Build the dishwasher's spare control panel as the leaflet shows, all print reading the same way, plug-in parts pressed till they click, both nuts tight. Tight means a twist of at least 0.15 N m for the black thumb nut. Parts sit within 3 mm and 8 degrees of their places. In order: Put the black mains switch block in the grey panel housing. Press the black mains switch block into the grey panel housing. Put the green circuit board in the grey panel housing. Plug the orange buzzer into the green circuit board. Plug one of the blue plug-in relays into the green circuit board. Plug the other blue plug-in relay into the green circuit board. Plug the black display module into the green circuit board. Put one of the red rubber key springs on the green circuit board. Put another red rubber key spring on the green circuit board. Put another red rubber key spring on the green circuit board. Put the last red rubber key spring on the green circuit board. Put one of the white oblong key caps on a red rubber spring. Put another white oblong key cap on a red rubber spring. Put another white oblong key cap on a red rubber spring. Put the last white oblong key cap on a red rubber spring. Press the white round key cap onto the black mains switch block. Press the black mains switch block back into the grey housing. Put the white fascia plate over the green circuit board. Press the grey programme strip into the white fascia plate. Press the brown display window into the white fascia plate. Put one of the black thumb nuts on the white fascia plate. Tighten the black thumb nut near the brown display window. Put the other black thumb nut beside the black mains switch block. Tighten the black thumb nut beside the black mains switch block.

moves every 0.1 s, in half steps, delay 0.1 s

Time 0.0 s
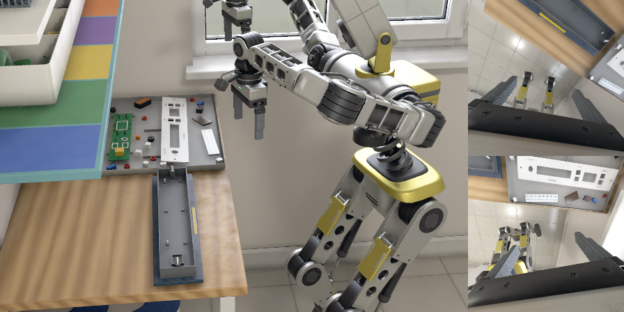C530 R503691736500600500458500591110e548663785 L510706637500600500458500591110e559663584

hold
R490504501500500502500e502496498
R472510499497502506500e507488495
R450516497497504512500e499488494
R430522498497506516500e485496493
R420526499494506518500e478504496
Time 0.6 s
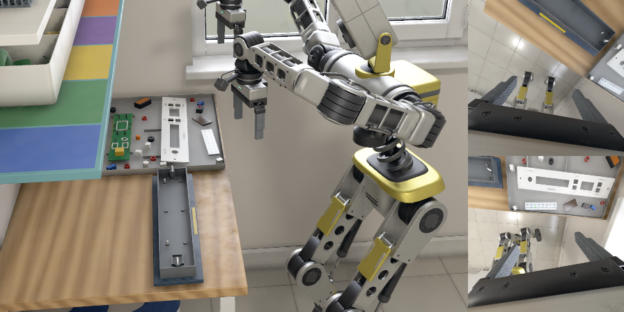C530 R495693735494600498460499592110e548661784 L510706637500600500458500591110e559663584

R420526501494506520500
R421526503494508520500
R420530501494508520500
R418530501494506520500
R414530500494506522500
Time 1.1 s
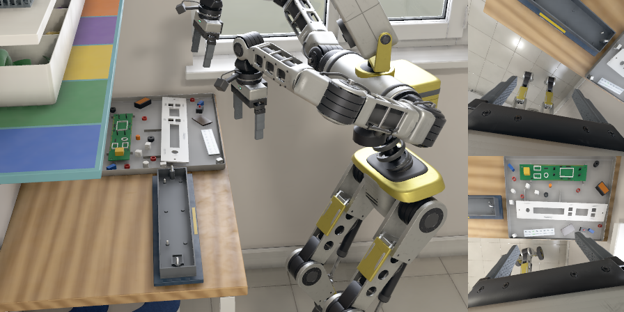C530 R473701736477597495466497594110e541663783 L510706637500600500458500591110e559663584

R414530500494508522500
R414528500494508520500
R413528502494506520500
R415528506494506520500
R417528507494506520500
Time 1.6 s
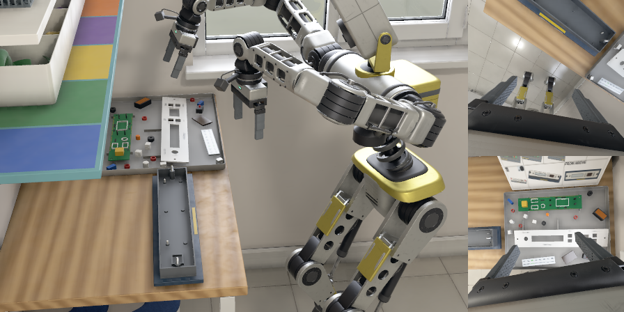C530 R450709736460591492473497596110e533664779 L510706637500600500458500591110e559663584

R417528505494508522500
R417528503494508522500
R415526502492506521500
R415526504494506520500
R417526505494508520500
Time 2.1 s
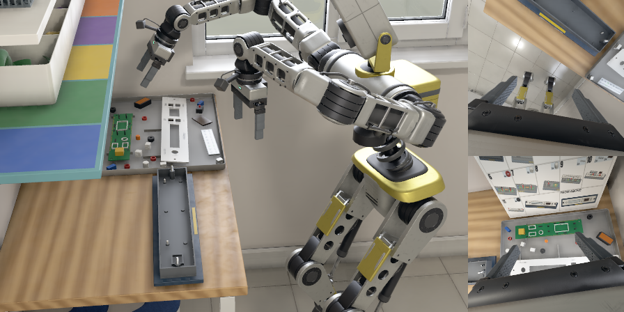C530 R427717738444582490479498598110e524666774 L510706637500600500458500591110e559663584

R418526501494508520500
R416526498494506520500
R426524499494506518500
R444518501495504516500
R466510501
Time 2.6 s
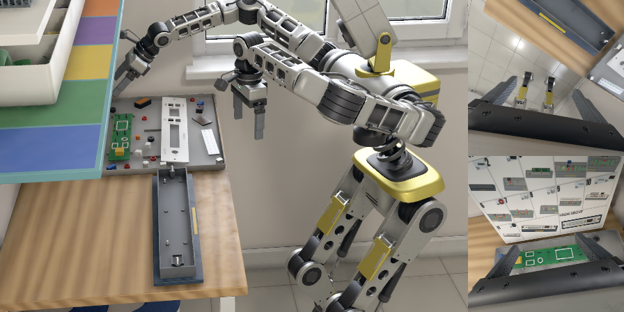C530 R405725738430571490486499599110e511671763 L510706637500600500458500591110e559663584

R486504499498502504500
R496500498
hold
hold
R490494503500498504500
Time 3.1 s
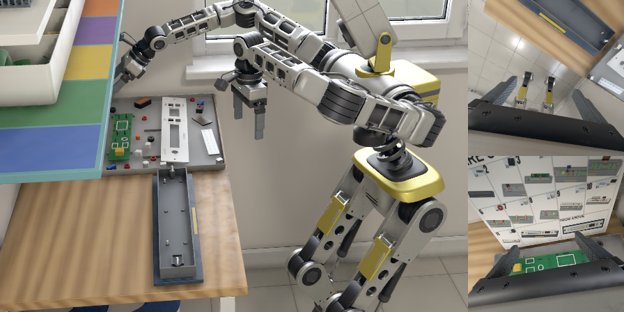C530 R403725738429570490487500599110e510671762 L510706637500600500458500591110e559663584

R471486505499498510500
R449476507499496516500
R429464506496494522500
R431464506496494524500
R447474505496496520500e475526468
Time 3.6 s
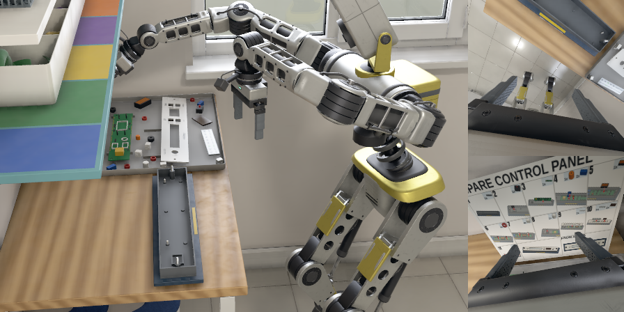C530 R389718740420558486482500598110e505678756 L510706637500600500458500591110e559663584

R467482505499498512500e484510472
R486490501e493502485
R498496500500500502500e498500498
R500500500
hold
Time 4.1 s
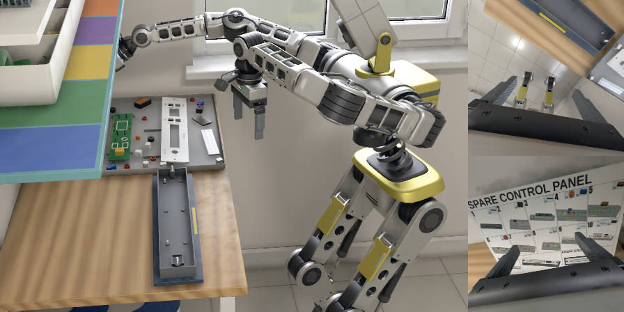C530 R385716740417553484481500598110e503680753 L510706637500600500458500591110e559663584

hold
R504506502500500496500
R510514505501500488500
R517524508502502480500
R525532508505504472500
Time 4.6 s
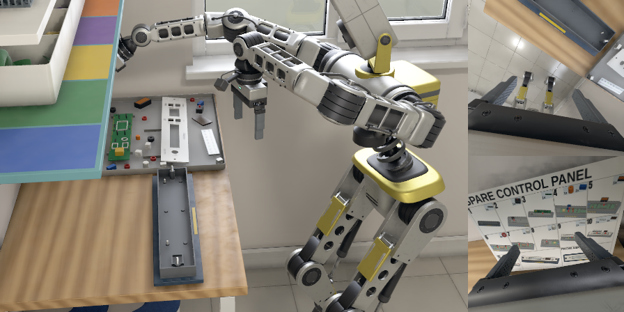C530 R386718741420558485482500598110e503680753 L510706637500600500458500591110e559663585

R531536509505504468500e492492479
R533538509505502466500e489490471
R535538509505502466500e486492459
R537538507505504466500e485492448
R528522505504504476500e489494461
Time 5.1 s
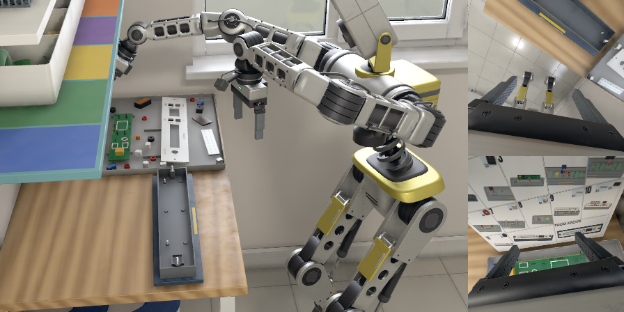C530 R396729744443582491485501599110e499678743 L510706637500600500458500591110e559663585

R512506499e495496484
R504504500500500498500e498500496
Re500502500
hold
hold
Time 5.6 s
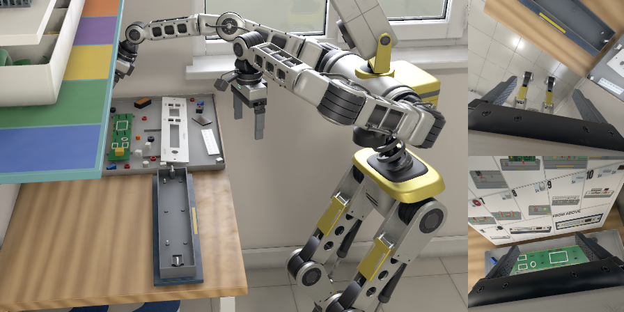C530 R398730744447584492486501599110e499677741 L510706637500600500458500591110e559663585

R502500502
R516504505501500494500
R535510509501502486500
R557518513502504480500e521466534
R573522517504504474500e526466545
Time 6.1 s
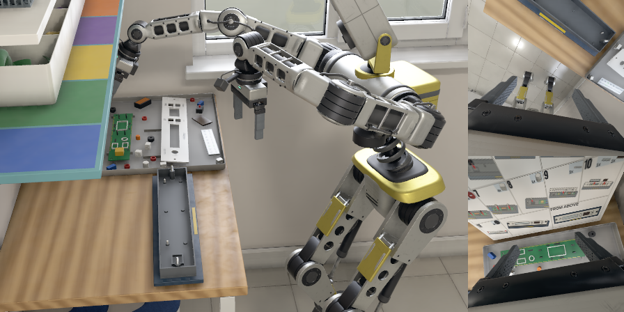C530 R403732745452588493487501599110e500675743 L510706637500600500458500591110e559663585

R577524519505502472500e524476542
R577526519503502470500e523488538
R577524517503504470500e521494538
R575520515505504472500e519494530
R563514510504502476500e516492520
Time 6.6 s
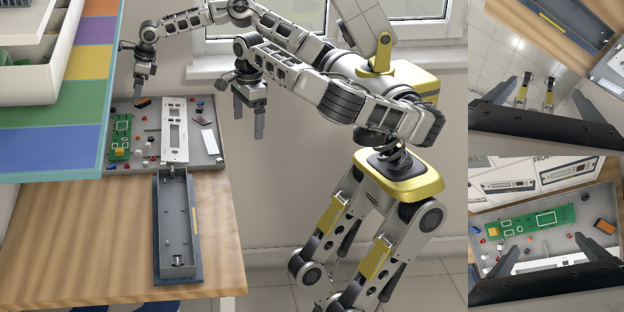C530 R426738750478598497491501600110e508668756 L510706637500600500458500591110e559663584

R546510506502502482500
R524506504
R510504503
hold
hold
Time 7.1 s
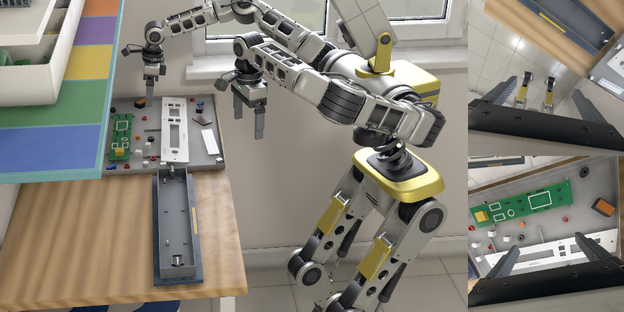C530 R432740751486599498492501600110e510667758 L510706637500600500458500591110e559663584

hold
R502500502500498498500
R509498511502494496500
R520494526502488496500
R533492539503482494500e524510542
R542494548501474492500e531520555
